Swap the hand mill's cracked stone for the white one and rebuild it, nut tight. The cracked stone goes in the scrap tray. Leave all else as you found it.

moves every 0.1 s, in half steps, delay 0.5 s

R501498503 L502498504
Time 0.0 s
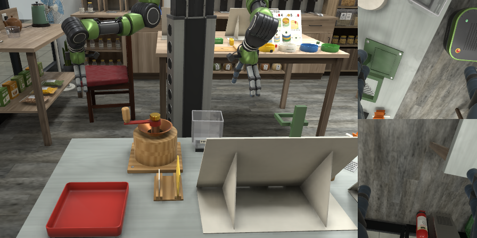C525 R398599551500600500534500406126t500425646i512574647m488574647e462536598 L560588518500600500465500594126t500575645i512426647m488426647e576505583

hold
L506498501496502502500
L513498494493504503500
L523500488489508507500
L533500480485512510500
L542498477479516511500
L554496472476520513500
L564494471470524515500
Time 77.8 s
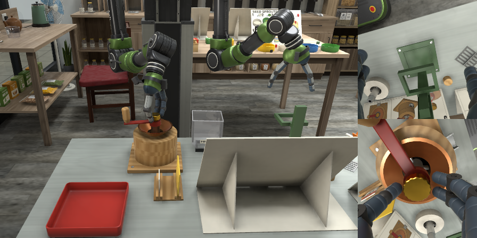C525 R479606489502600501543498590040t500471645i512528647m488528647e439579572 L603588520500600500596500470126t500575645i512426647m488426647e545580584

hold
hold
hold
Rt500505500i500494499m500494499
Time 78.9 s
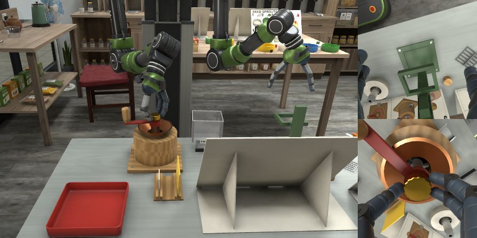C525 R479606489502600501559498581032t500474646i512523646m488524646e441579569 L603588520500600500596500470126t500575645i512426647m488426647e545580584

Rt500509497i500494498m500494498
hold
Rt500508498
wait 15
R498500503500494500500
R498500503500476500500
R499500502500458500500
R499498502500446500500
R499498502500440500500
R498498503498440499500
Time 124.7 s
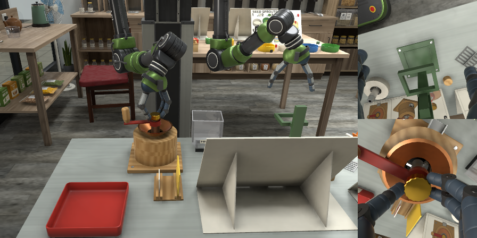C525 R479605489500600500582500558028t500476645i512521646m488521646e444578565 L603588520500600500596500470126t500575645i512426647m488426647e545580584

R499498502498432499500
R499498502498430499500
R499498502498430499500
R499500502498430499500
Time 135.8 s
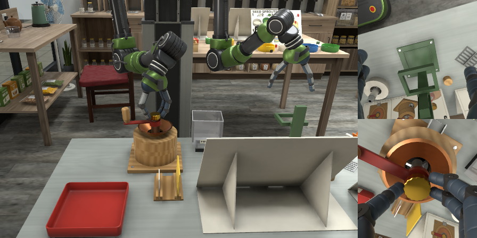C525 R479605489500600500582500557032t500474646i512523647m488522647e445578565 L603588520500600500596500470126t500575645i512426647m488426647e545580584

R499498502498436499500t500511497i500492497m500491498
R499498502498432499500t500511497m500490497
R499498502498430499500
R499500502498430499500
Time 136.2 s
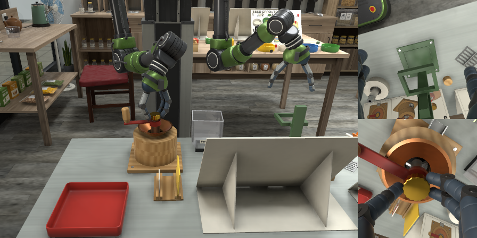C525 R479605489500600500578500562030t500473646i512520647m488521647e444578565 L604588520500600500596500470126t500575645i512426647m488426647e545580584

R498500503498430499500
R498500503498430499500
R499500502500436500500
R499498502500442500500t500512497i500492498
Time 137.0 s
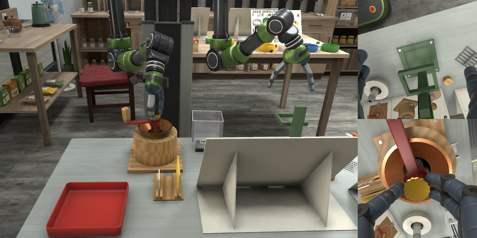C525 R479605489500600500514500599028t500475645i512520646m488520646e437580574 L603588520500600500596500470126t500575645i512426647m488426647e545580584

R501494503500496500500
Rt500511497i500491497m500490497
Rt500513496m500489497
R499496502t500514495i500489496m500488496
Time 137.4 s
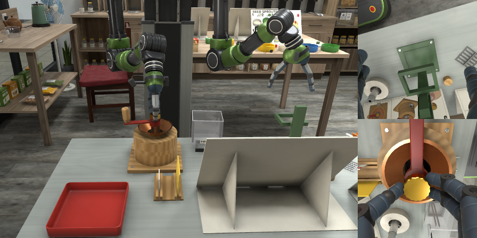C525 R479605489500600500484500599028t500475645i512520646m488520646e435580576 L603588520500600500596500470126t500575645i512426647m488426647e545580584

Rt500515495
hold
hold
R499498502
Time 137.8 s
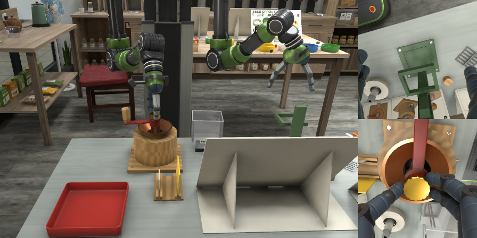C525 R479605489500600500479500598028t500475645i512520647m488520647e435580576 L603588520500600500596500470126t500575645i512426647m488426647e545580584

R499500502t500509498i500493498m500492498
Rt500503499i500497499m500497499
Rt500499500i500501500m500501500
Rt500498500i500502500m500502500
Rt500497500i500503500m500503500
Rt500496500i500504500m500504500
Rt500495500i500508500m500508500
Rt500498500i500506500m500506500
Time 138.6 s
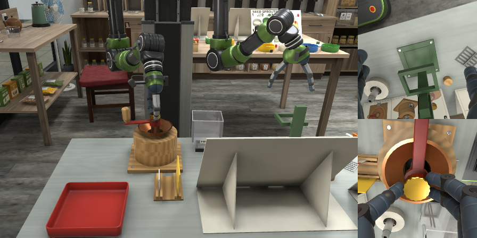C525 R479605489500600500478500598029t500474645i512520647m488521647e435580576 L603588520500600500596500470126t500575645i512426647m488426647e545580584

hold
hold
R499498502500504500500i500501500
R499498502500524500500
R499498502500548500500
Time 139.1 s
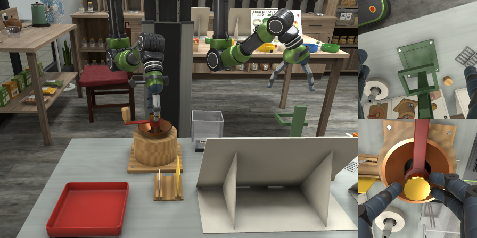C525 R479605489500600500478500598040t500470645i512526647m488527647e435580576 L603588520500600500596500470126t500575645i512426647m488426647e545580584

R501500503500580500500
R499500502500606500500
R499498502500622500500
R500496500498626499500
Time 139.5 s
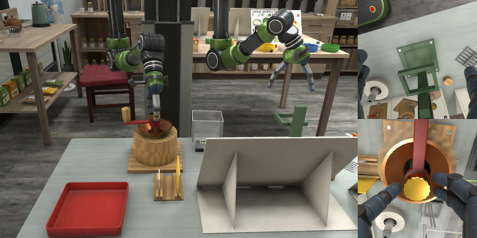C525 R479605489500600500480500598042t500470645i512529647m488529647e435580576 L603588520500600500596500470126t500575645i512426647m488426647e545580584

R500496500497610501500
R500498500499588502500
R497498501501554503500
hold
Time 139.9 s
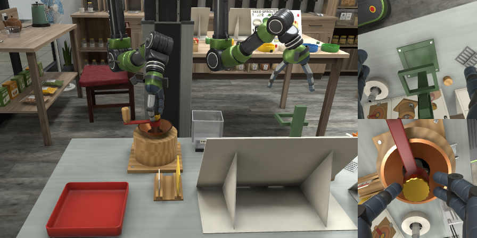C525 R479605489500600501527499596042t500470645i512529647m488529647e437580574 L603588520500600500596500470126t500575645i512426647m488426647e545580584

hold
R499500502500502500500
hold
Rt500504500i500496500m500495500
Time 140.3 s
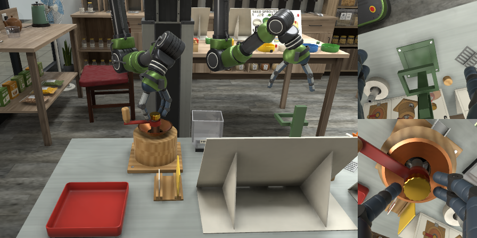C525 R479605489501600500578500563042t500470645i512529647m488529647e443578566 L603588520500600500596500470126t500575645i512426647m488426647e545580584

Rt500505500i500495500m500494500
Ri500495500
Rt500505500i500495500m500494500
Rt500505500i500495500m500494500
Rt500499500i500495500m500494500
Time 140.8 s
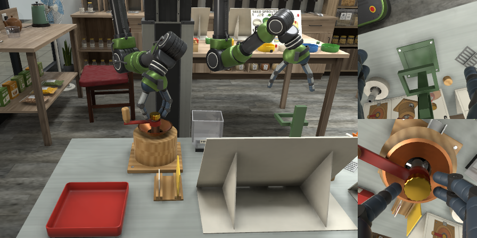C525 R479605489500600500582500557042t500470645i512529647m488529647e445578565 L603588520500600500596500470126t500575645i512426647m488426647e545580584

R499498502500498500500t500499500i500495500m500499500
R499498502500488500500t500504499i500498499m500496499
R499500502500476500500t500511497i500495498m500493497
R496500502500460500500t500516495i500491497m500489496
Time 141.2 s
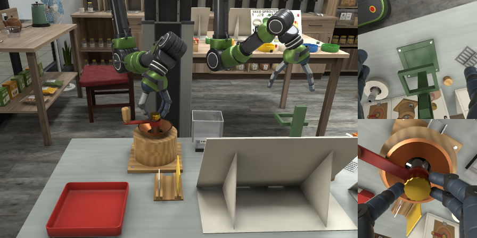C525 R479605489500600500582500557031t500475645i512523647m488522647e445578565 L603588520500600500596500470126t500575645i512426647m488426647e545580584

R498498503500446500500i500491497
R498498503498436499500i500491497
R500498504498432499500t500515495i500490497m500488496
R498498503498430499500
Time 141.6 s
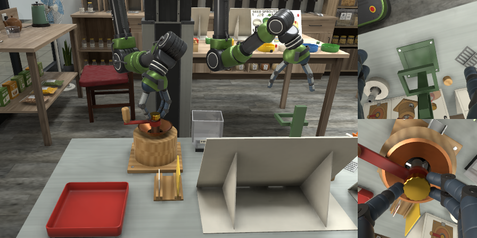C525 R479605489500600500580500560029t500475646i512521647m488521647e444578565 L604588520500600500596500470126t500575645i512426647m488426647e545580584

R498498503500428500500i500490497
R498498503500428500500
R498498503498430499500
R498498503498434499500
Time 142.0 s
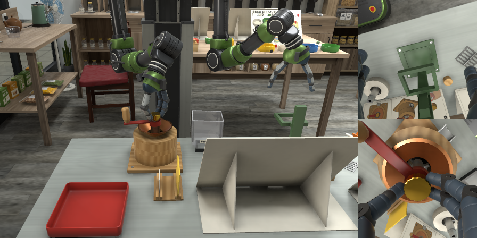C525 R479605489500600500557500582027t500476645i512520646m488520647e442579568 L603588520500600500596500470126t500575645i512426647m488426647e545580584

R498498503498442499500
R499498502500450500500
R498498503500460500500
R498496503
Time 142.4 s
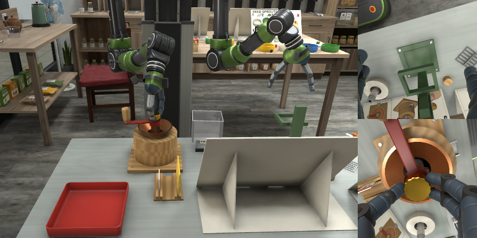C525 R479605489500600501520499598027t500476645i512520646m488520647e438579573 L603588520500600500596500470126t500575645i512426647m488426647e545580584

R498494503499488497500
hold
hold
R498494503500500500500
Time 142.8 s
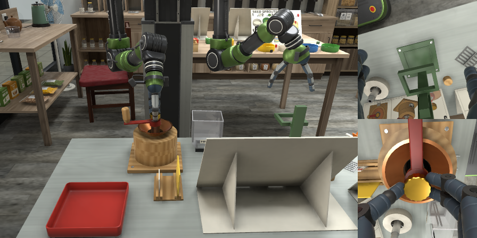C525 R479605489500600500486500599027t500476645i512520646m488520647e435580576 L603588520500600500596500470126t500575645i512426647m488426647e545580584

hold
hold
hold
R499496502
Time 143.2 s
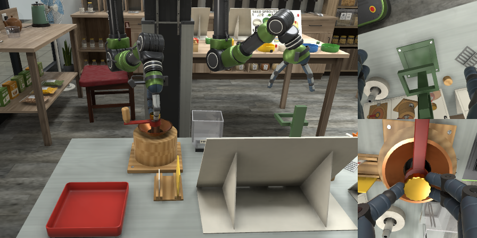C525 R479605489500600500478500598027t500476645i512520646m488520647e435580577 L603588520500600500596500470126t500575645i512426647m488426647e545580584

R499498502t500512496i500492497m500491497
Rt500504499i500497499m500497499
Rt500499500i500501500m500501500
Rt500498500i500502500m500502500
Rt500497500i500503500m500503500
Rt500496500i500504500m500504500
R499500502t500494500i500507500m500507500
Rt500497500
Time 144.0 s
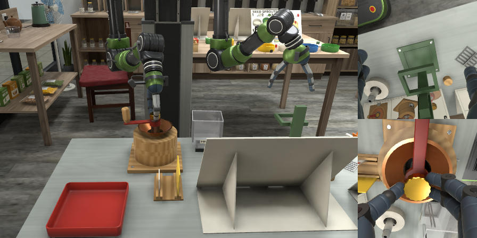C525 R479605489500600500479500598029t500475645i512521646m488521647e435580576 L603588520500600500596500470126t500575645i512426647m488426647e545580584

Rt500499500
hold
R498498503500504500500
R499498502500522500500
R499498502500548500500
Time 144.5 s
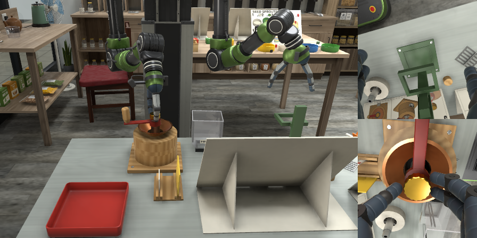C525 R479605489500600500479500598040t500470645i512526646m488526647e435580576 L603588520500600500596500470126t500575645i512426647m488426647e545580584

R501500503500580500500
R501500503500606500500
R499498502499622502500
R500498500499626502500
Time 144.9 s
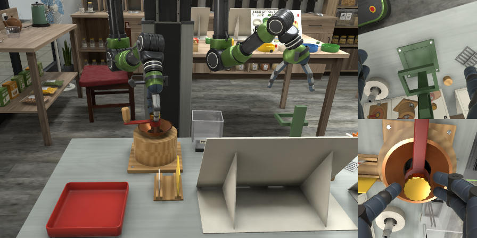C525 R479605489500600500480500598043t500469645i512529646m488529647e435580576 L603588520500600500596500470126t500575645i512426647m488426647e545580584

R500498500499610502500
R500498500499588502500
R499498502499554502500
hold
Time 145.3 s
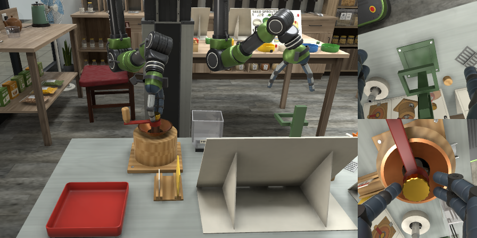C525 R479605489501600501527499596043t500470645i512529646m488529647e437580574 L603588520500600500596500470126t500575645i512426647m488426647e545580584

hold
hold
hold
Rt500504500i500496500m500495500
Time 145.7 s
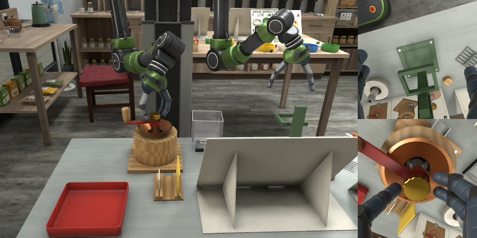C525 R479605489501600500578500563043t500470645i512529646m488529647e443578566 L603588520500600500596500470126t500575645i512426647m488426647e545580584

Rt500505500i500495500
Rm500495500
Rt500505500i500495500m500494500
Rt500499500i500495500m500495500
Rt500499500i500495500m500495500
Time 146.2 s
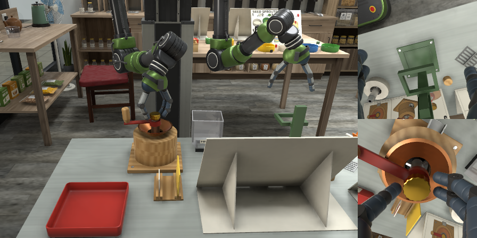C525 R479605489500600500582500558042t500470645i512529646m488529647e444578565 L603588520500600500596500470126t500575645i512426647m488426647e545580584

Ri500495500m500494500
R499498502500502500500i500495500m500499500
Rt500503499i500498499m500497499
Rt500510497i500495498m500493497
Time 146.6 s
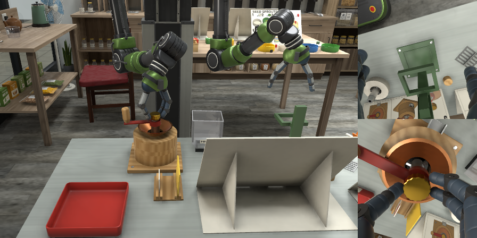C525 R479605489500600500582500558032t500474646i512523646m488523647e444578565 L603588520500600500596500470126t500575645i512426647m488426647e545580584

Rt500514496i500492497m500489496
Rt500511497i500493497m500492497
R497498501500498500500i500492497m500491497
R497498501500488500500
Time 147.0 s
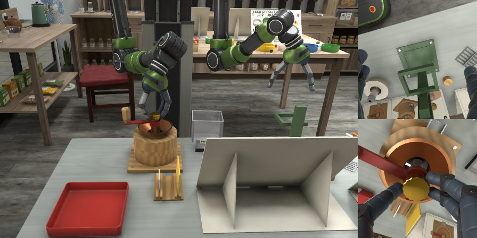C525 R479605489500600500582500557030t500472646i512519647m488520647e445578565 L604588520500600500596500470126t500575645i512426647m488426647e545580584

R497498501500476500500i500492498
R499498502500458500500
R499498502500446500500
R498498503498436499500
R498498503498432499500
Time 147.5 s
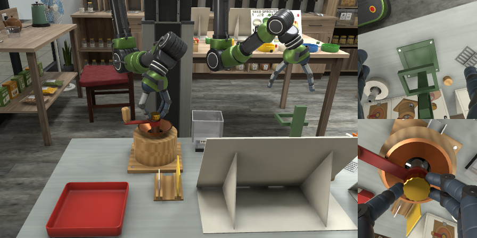C525 R479605489500600500582500558027t500475645i512519646m488519647e445578565 L603588520500600500596500470126t500575645i512426647m488426647e545580584

R498498503498430499500
R499498502500430500500
R499498502500430500500t500511497i500491497m500490497
R499498502498430499500t500512497i500490497m500489497
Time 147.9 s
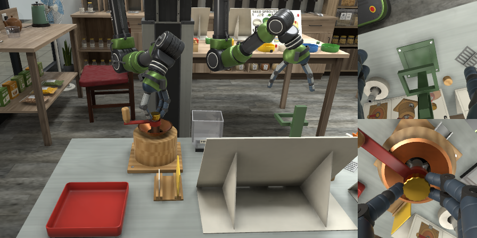C525 R479605489500600501565500576027t500475645i512519646m488519646e443578567 L603588520500600500596500470126t500575645i512426647m488426647e545580584

R499498502498436499500
R499496502498442499500
R500496500498452499500t500513496
R500496500498462499500
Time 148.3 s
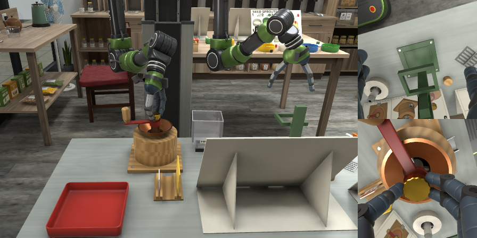C525 R479605489500600501529499596027t500475645i512519646m488519646e439579572 L603588520500600500596500470126t500575645i512426647m488426647e545580584

R500496500498476499500
R499494502m500489496
Rt500514496i500489496m500488496
R499494502500498500500
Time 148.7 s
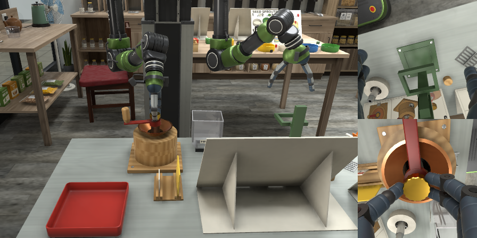C525 R479605489500600500493500600027t500475645i512519646m488519647e436580575 L603588520500600500596500470126t500575645i512426647m488426647e545580584

hold
hold
hold
R501496503
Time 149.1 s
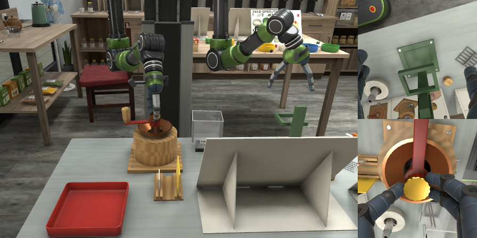C525 R479605489500600500479500598027t500475645i512519646m488519647e435580576 L603588520500600500596500470126t500575645i512426647m488426647e545580584

R501498503t500510497i500491497m500491497
Rt500503499i500497499m500497499
R499498502t500499500i500501500m500501500
Rt500498500i500502500m500502500
Rt500497500i500503500m500503500
Rt500496500i500504500m500504500
R499500502t500494500i500509500m500509500
Rt500497500i500507500m500507500
Rt500500501
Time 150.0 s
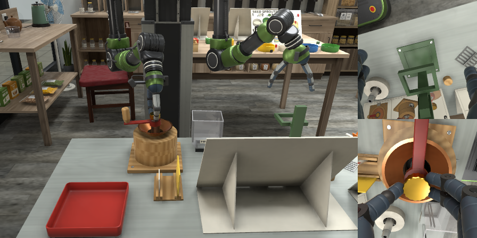C525 R479605489500600500478500598030t500474645i512521647m488521647e435580576 L603588520500600500596500470126t500575645i512426647m488426647e545580584

Rt500501500
R499498502500504500500t500501500
R499498502500524500500
R499498502500548500500
R499500502500582500500
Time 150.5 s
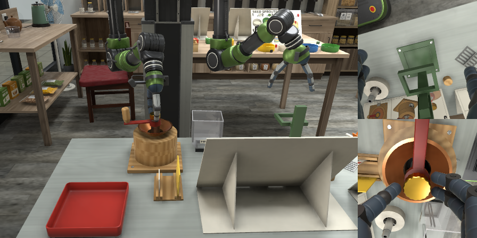C525 R479605489500600500478500598042t500468645i512528647m488528647e435580576 L603588520500600500596500470126t500575645i512426647m488426647e545580584

R499500502500606500500
R500498500500622500500
R500498500500624500500
R500496500499610502500
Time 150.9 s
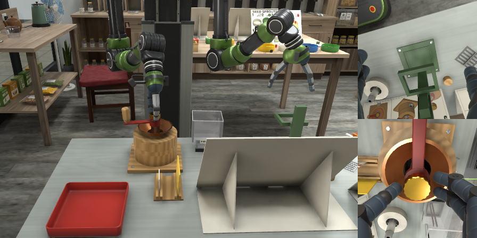C525 R479605489500600500486500599043t500470645i512529647m488529647e435580576 L603588520500600500596500470126t500575645i512426647m488426647e545580584

R500498500499588502500
R499498502499554502500
hold
R499498502500508500500
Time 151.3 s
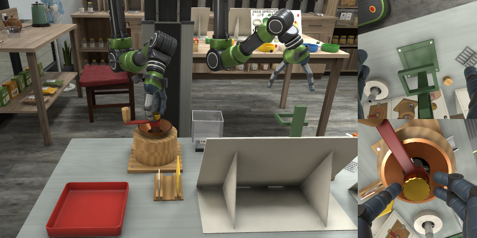C525 R479605489501600501545499589043t500470645i512529647m488529647e439579572 L603588520500600500596500470126t500575645i512426647m488426647e545580584

hold
hold
Rt500504500i500496500m500495500
Rt500505500i500495500m500494500
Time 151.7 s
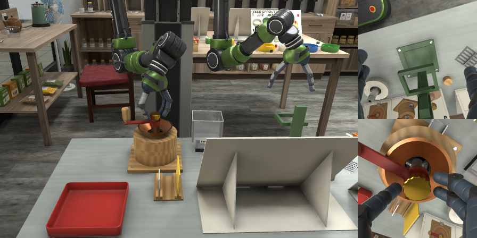C525 R479605489500600500581500559043t500470645i512529647m488529647e444578565 L603588520500600500596500470126t500575645i512426647m488426647e545580584

Ri500495500m500494500
Rt500505500i500495500m500494499
Rt500499500i500495500m500494500
Rt500499500i500495500m500494500
Ri500495500m500498500
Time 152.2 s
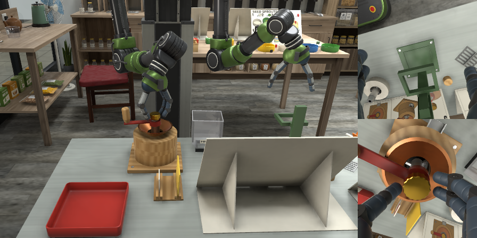C525 R479605489500600500582500557040t500471645i512528647m488528647e445578564 L603588520500600500596500470126t500575645i512426647m488426647e545580584

Rt500504499i500498499m500498499
Rt500510497i500494498m500494497
Rt500515495i500491496m500490496
Rt500514496i500491497
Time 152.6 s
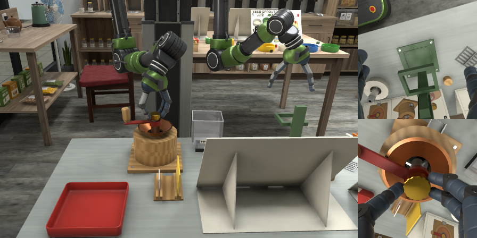C525 R479605489500600500582500558031t500474646i512522647m488521647e445578564 L603588520500600500596500470126t500575645i512426647m488426647e545580584

R498498503500490500500i500491497m500490497
R498498503500476500500
R498498503500458500500i500490497
R498498503500446500500t500514496i500489497m500489497
R499498502500438500500
R499498502498432499500
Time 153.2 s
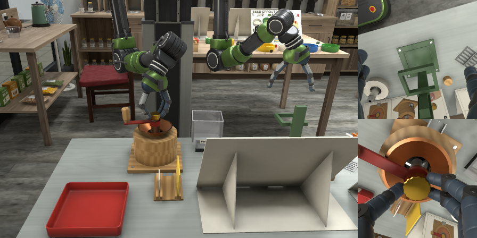C525 R479605489500600500582500558027t500476645i512520646m488519646e445578565 L603588520500600500596500470126t500575645i512426647m488426647e545580584

R499498502498430499500
R498498503498428499500
R499498502498428499500
R497498501498430499500
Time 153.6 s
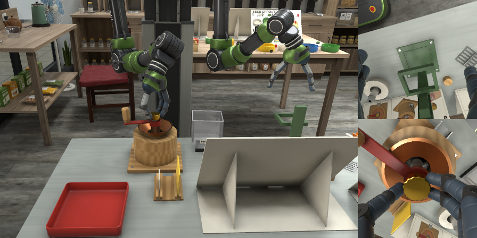C525 R479605489500600501565499576027t500476645i512520646m488519646e443578567 L603588520500600500596500470126t500575645i512426647m488426647e545580584

R497498501498436499500
R497498501498442499500
R496498502498452499500
R496498502498462499500
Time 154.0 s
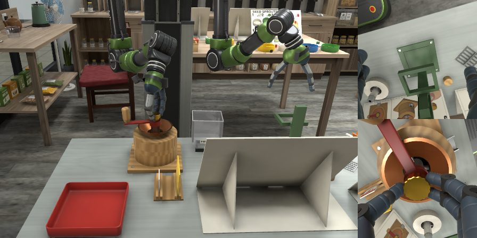C525 R479605489500600501529499596027t500476645i512520646m488519646e439579572 L603588520500600500596500470126t500575645i512426647m488426647e545580584

R496496502498476499500
hold
hold
hold
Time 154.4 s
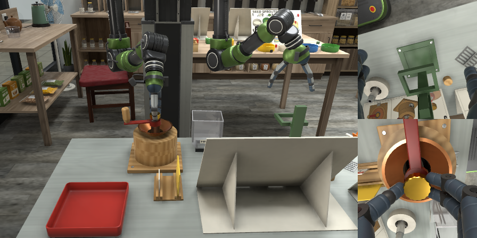C525 R479605489500600501492499600027t500476645i512520646m488519647e436580575 L603588520500600500596500470126t500575645i512426647m488426647e545580584

R496496502500500500500
hold
hold
hold
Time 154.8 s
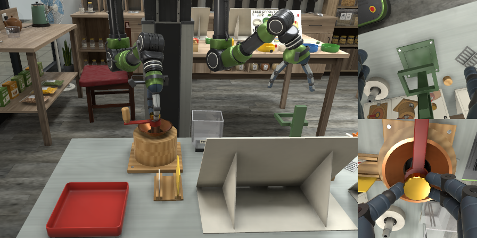C525 R479605489501600500478500598027t500476645i512520646m488519647e435580576 L604588520500600500596500470126t500575645i512426647m488426647e545580584

R499498502t500511497i500492497m500491497
Rt500504499i500497499m500497499
Rt500499500i500501500m500501500
Rt500498500i500502500m500502500
Rt500497500i500503500m500503500
Rt500496500i500504500m500504500
Rt500495500i500507500m500508500
Rt500497500
Rt500499500
Rt500501500m500502500
R499500502500504500500
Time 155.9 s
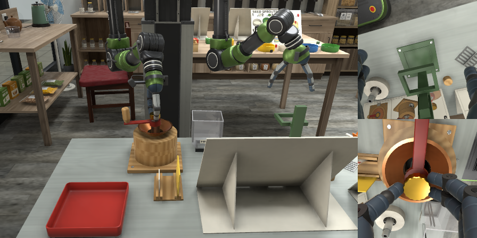C525 R479605489500600500478500598032t500473645i512522646m488522647e435580576 L603588520500600500596500470126t500575645i512426647m488426647e545580584

R499500502500524500500
R499500502500548500500
R499498502500580500500
R498498503500606500500
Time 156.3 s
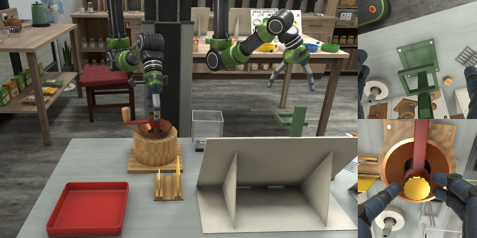C525 R479605489501600500478500598043t500469645i512529647m488529647e435580576 L603588520500600500596500470126t500575645i512426647m488426647e545580584

R499498502499622502500
R500498500499626502500
R500498500499610502500
R500498500499588502500
